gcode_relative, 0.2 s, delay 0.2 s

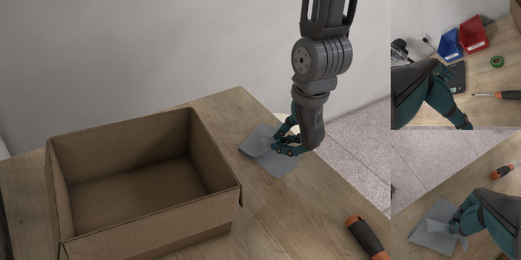R 316 -397 63, -3 -57 -82, 4 82 -57, 0, tips 15 38 126, 22 52 126, 3 51 126, -13 47 122. L 385 -54 224, 0 0 -100, -100 0 0, 96, tips 15 12 123, 21 -106 124, 4 -106 125, -13 -107 122. Base. Camera 844 -250 554, -59 -43 -68, -62 78 5

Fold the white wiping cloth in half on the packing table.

T1 G91 G1 X0.1 Y2.0 Z-8.1
